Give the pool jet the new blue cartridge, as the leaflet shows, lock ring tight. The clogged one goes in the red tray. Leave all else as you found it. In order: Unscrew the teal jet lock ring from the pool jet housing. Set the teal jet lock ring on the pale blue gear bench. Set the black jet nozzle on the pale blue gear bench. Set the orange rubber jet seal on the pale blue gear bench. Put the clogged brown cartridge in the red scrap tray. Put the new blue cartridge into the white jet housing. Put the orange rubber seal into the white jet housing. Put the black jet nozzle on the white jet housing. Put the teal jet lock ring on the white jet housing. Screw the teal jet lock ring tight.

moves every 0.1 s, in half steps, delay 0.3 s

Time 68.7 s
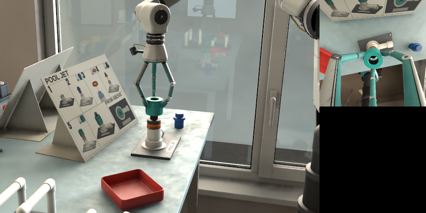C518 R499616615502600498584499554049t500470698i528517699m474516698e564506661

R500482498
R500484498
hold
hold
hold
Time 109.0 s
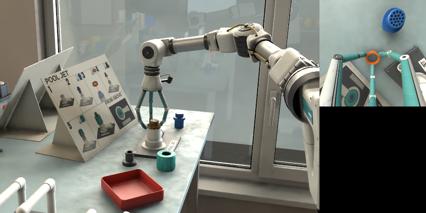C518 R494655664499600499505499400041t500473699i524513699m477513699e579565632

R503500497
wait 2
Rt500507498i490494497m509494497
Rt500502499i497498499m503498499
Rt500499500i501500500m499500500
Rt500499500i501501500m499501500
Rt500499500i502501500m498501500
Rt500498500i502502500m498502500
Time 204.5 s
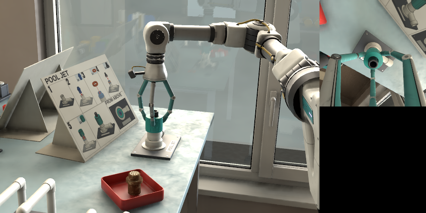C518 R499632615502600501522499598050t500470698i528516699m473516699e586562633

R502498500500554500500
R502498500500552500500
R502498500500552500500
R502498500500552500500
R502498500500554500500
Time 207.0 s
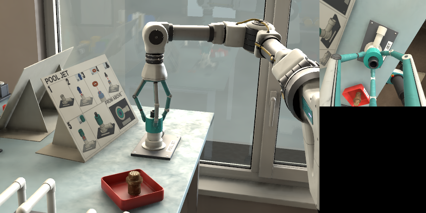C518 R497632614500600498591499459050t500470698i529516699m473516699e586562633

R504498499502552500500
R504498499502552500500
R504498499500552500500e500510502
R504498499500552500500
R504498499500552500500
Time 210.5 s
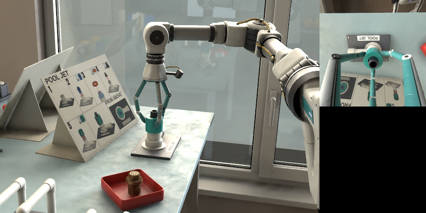C518 R497632617498600500425499434050t500470698i529516699m473516699e586561633

R503498497500528498500
R503498497500520498500
R503498497502512500500
hold
hold
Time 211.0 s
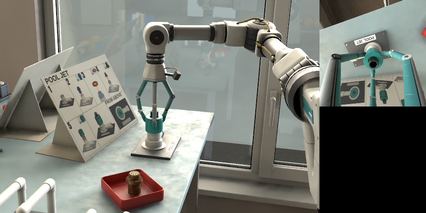C518 R498632617499600501412499452050t500470698i528517699m473516699e586561633

R502498498500502500500
hold
hold
Rt500525493i462479485m536480486
Rt500509498i486493497m513493497
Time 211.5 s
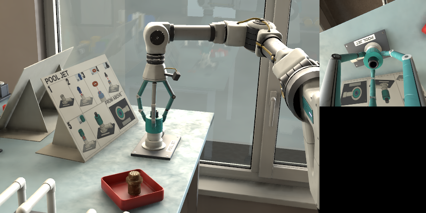C518 R498632617498600501410499456050t500470698i529517699m473516699e586561633

Rt500499500i500500501m499500500
Rt500499500i501501500m499500500
Rt500498500i501501500m499500500
Rt500498500i501501500m499500500
R503498497t500494500i504502500m495503500
Rt500492501i506503500m492504500
Ri504502500
hold
Rt500498501m499500501
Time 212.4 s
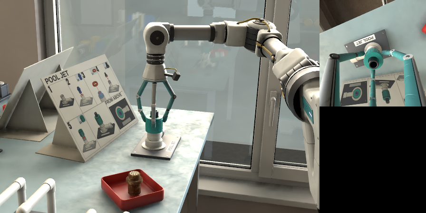C518 R498633617498600501410499456062t500463698i533519699m468519699e586561633

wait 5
R500496498500488500500
R500496498500472500500
R500496498500452500500
R501498496500436500500e498510502
R503498497500416500500
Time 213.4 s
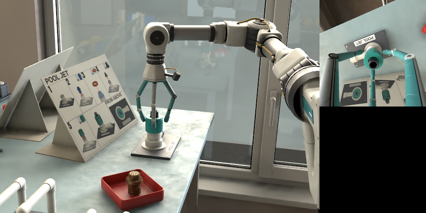C518 R498632617498600501411499454072t500457700i536521699m463522700e586561633

R502498498500398500500
R502496498500380500500
R502496498500370500500
R502496498502364500500
R500498498502360500500e500508502
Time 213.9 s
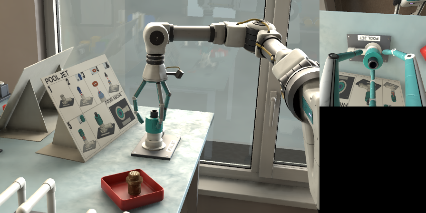C518 R497633616498600500440499420072t500457700i536521699m463522700e586562633

R501498496500360500500
R503498497500358500500
R503496497500360500500
R503496497500358500500
R503496497500360500500
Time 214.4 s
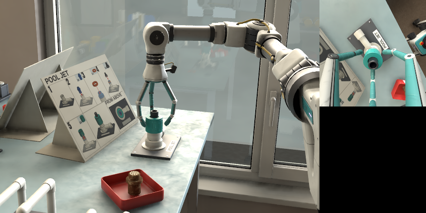C518 R497633615499600499536499407072t500457700i536521699m463522700e586562633

R502498498500358500500e502510502
R502496498500360502500
R502496498500358502500
R502496498500360500500
R500496498500358500500
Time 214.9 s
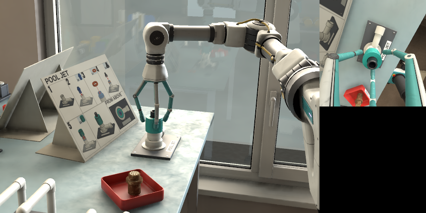C518 R498632615501600498594499467072t500457700i536521699m463522700e586562633

R500498498500360500500
R500498498500358500500e500506502
R502498498500360500500
R502498498500358500500
R502498498500360500500
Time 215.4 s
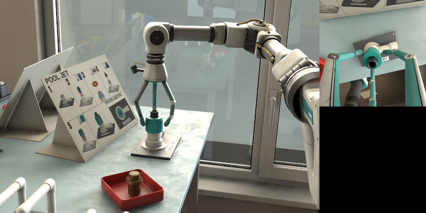C518 R499632615502600499575499566072t500457700i536521699m463522700e586563633

R502498498500358500500
R503496497500360500500e500508502
R503496497500360500500
R500498498500366500500
R500498498500372500500
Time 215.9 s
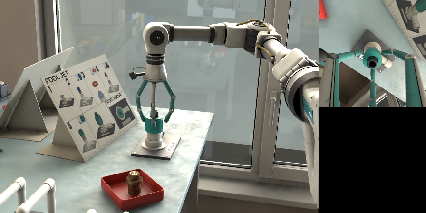C518 R500633616502600501498499600072t500457700i536521699m463522700e586563633

R500498498500388500500
R503496497500404500500
R503496497500424500500
R503496497500444500500
R502496498500466500500
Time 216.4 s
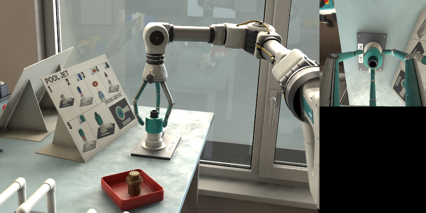C518 R499633617500600502420499560072t500457700i536521699m463522700e586563634

R500496498500482500500
hold
hold
hold
hold
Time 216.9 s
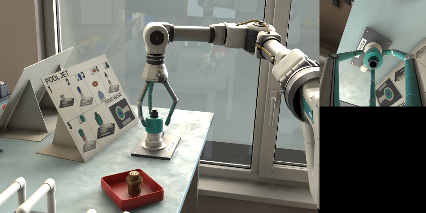C518 R499633617500600502404499526072t500457700i536521699m463522700e586563634

Rt500506500i496497501m505497500
R503498497t500511500i491495501m510494500
Rt500512500i490494500m511494500
Rt500501499i498499499m502499499
Rt500510497i485491496m513492496
Rt500526492i467481488m532481488
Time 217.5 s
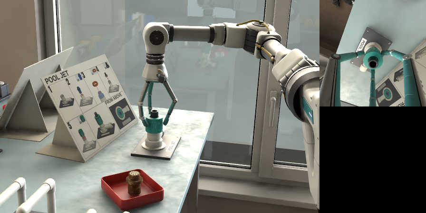C518 R498633617500600502403499525056t500466700i530517700m470517700e586563633

Rt500539486i451472477m547473478
Ri451472477m547473478
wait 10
R502494498500504500500
R502494498500510500500
R502494498500518500500
R502494498500524500500
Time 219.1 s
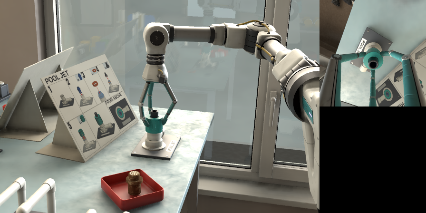C518 R499633617500600502403499526049t500471698i528517699m474516699e586563634

R503494497500532500500
R503494497500540500500e498508502
R501494496500546500500
R501494496500550500500t500535488i450472476
R500494498500550500500
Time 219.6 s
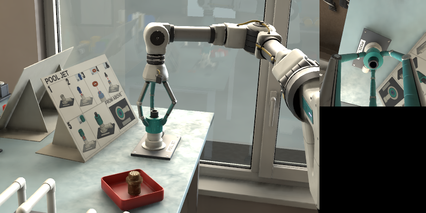C518 R499633617500600502409499542049t500471698i528516699m474516699e587563634

R500494498500552500500
R500494498500552500500
R502496498500552500500
R502494498500552500500
R502494498500552500500
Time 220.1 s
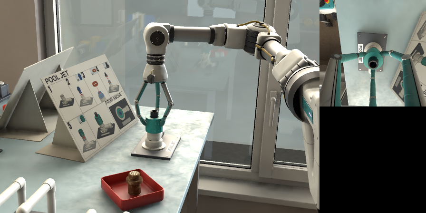C518 R499633617500600502426499568049t500470698i528516699m474516699e586564634

R502494498500554500500
R500494498500554500500
R500494498500554500500
R500494498500552500500
R502494498500552500500
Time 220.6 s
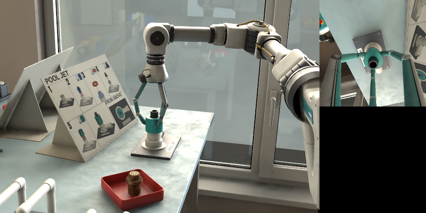C518 R499633616501600501455499589049t500470698i528516699m474516699e586563634

R502496498500552500500t500536488i450473477e498508502
R502496498500554500500
R502496498500554500500
R502496498500554500500
R502496498500552500500
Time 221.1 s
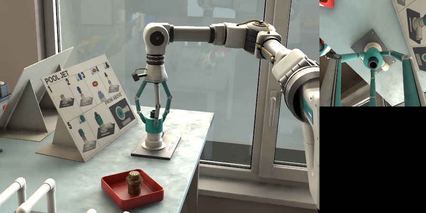C518 R499633616502600501489499599049t500470698i528516699m473516699e586563633

R502496498500552500500
R502496498500552500500
R502496498500552500500
R502496500500552500500m547474477
R502496498500552500500
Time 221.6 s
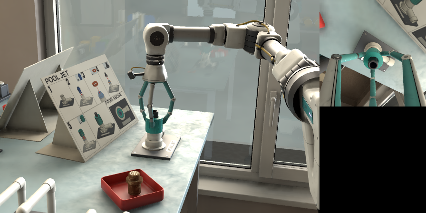C518 R499633615502600500525499597049t500470698i528517699m473516699e586563634

R502496498500554500500
R502496498500554500500
R502496498500554500500
R502496498500552500500
R504496499500552500500
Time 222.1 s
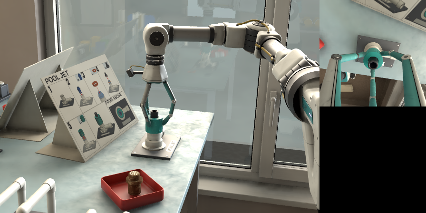C518 R499633615502600500558499581049t500470698i528516699m473516699e586563633

R504496499500552500500e500510502
R502496498500552500500
R502496498500552500500
R502496498500552500500
R502496498500554500500
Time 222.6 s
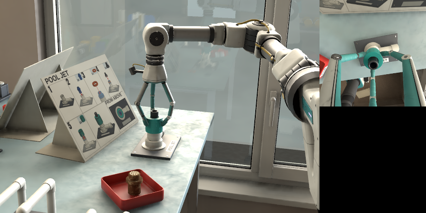C518 R499633615502600499583499556049t500470698i528516699m473516699e586562633

R504496501500554500500
R502496500500554500500
R502496500500552500500
R502496498500552500500
R502496498500552500500
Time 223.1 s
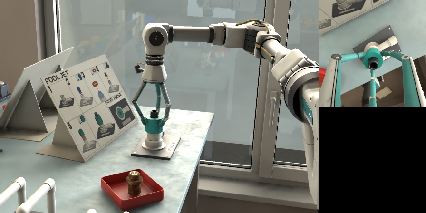C518 R498633614501600498597499522049t500470698i527517699m473516699e586563633

R502496498500552500500t500535488i451472476m549475477
R504496499500552500500
R504496499500552500500
R504496499500552500500
R504496499502554500500
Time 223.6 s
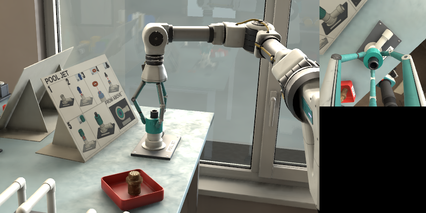C518 R498633614501600498599499483049t500470698i528516699m473516699e586562633

R504496499502554500500e500508502
R504496499500552500500
R504496499500552500500
R504496499500552500500
R504496499500552500500
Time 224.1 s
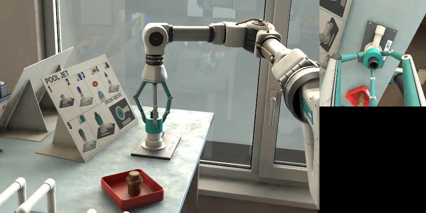C518 R497633615500600498588499452049t500470698i528516699m473516699e586562633

R504496499500552500500
R504496499500552500500
R504496499500552500500
R505496497500554500500
R505496497502554500500
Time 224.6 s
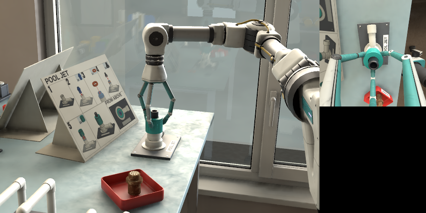C518 R497633615499600498565499424049t500471698i528517699m473516699e586562633

R505496497502550500500
R505496497500536500500
hold
hold
hold
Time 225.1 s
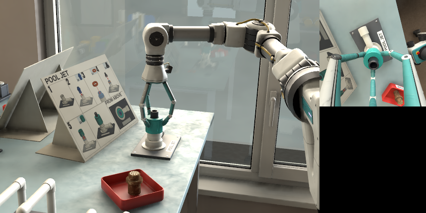C518 R497633615499600499535499406049t500471698i528517699m473516699e586562633

hold
hold
R505496497500516500500
R505496497500532500500
R505496497500544500500
R505496497502550500500
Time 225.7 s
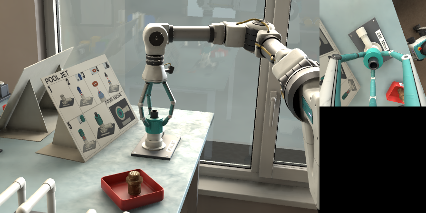C518 R497633615498600498529499404049t500471698i528517699m473516699e586562633

R505496497502552500500e498508502
R505496497500552500500
R505496497500552500500
R505496497500552500500
R505496497500552500500t500534489i450473476m548473477
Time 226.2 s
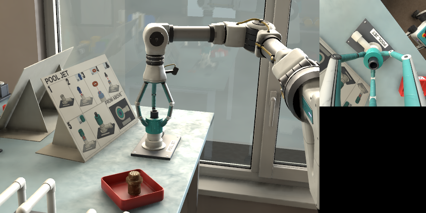C518 R497633616498600499498499400049t500471698i528517699m474516699e586562633

R505496497500552500500
R503496497500552500500
R503496497500552500500
R503496497500552498500
R503496497500552500500
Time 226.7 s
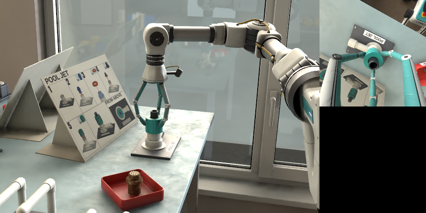C518 R497633616498600500463499407049t500471698i527517699m473516699e586562633

R503496497500554500500
R505496497500552500500
R503496497500550500500
R503496497500548500500
R503496497500542500500
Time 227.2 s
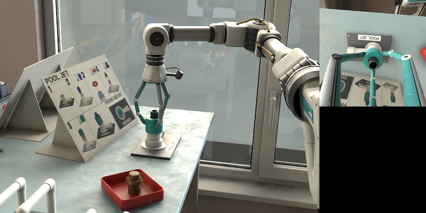C518 R497633617498600500433499426049t500471698i527517699m473516699e586561633

R503496497500536500500e498508502
R503496497500528500500
R503496497500520500500m549475477
R503496497500512500500
hold
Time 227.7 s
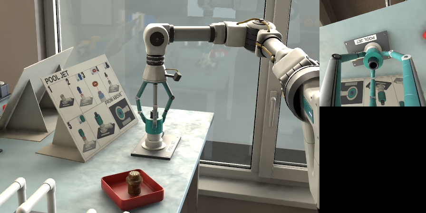C518 R498633617498600501414499449049t500471698i527517699m473516699e586561633

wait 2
Rt500526493i461479484m538480485
Rt500509498i486492497m513493497
Rt500499500i501500500m499500500
Rt500499500i501501500m499501500
Rt500499500i501501500m499501500
Rt500498500i501501500m499501500
Rt500494500i505502500m496503500
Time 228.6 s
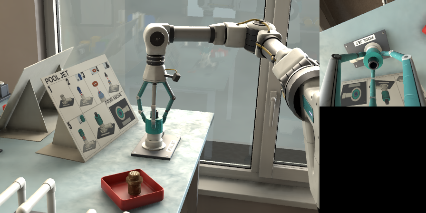C518 R498633617498600501411499455053t500469698i529518699m471517699e586562633

Rt500491501i507503500m493504500
hold
Rt500496501
hold
hold
hold
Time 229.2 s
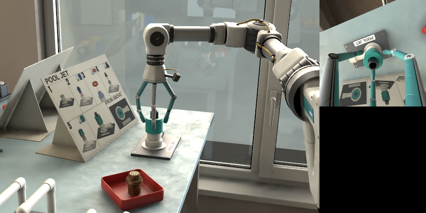C518 R498633617498600501411499455071t500459699i536521699m464522699e586562633

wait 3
R500498498500488500500
R500498498500474500500
R500498498502454500500
R502496498502436500500
R503496497500414500500
R503496497500396500500
R503498497500378500500e500504500
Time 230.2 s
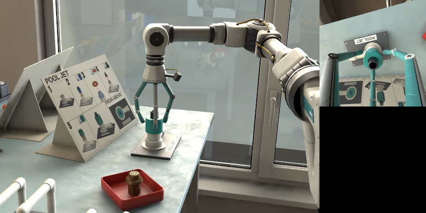C518 R497634617498600501419499442072t500458699i536521699m463522699e586562633

R503498497500368500500
R502498498500360500500
R502496498500358500500e500508502
R502496498500356500500
R502496498502358500500
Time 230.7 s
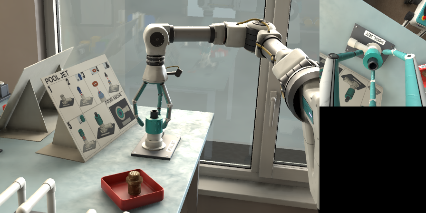C518 R497634616498600499481499402072t500458699i536521699m463522699e586562633

R500498498500358500500
R501496496500356502500
R501496496500356502500e500510502
R503496497500356502500
R502498498500358500500
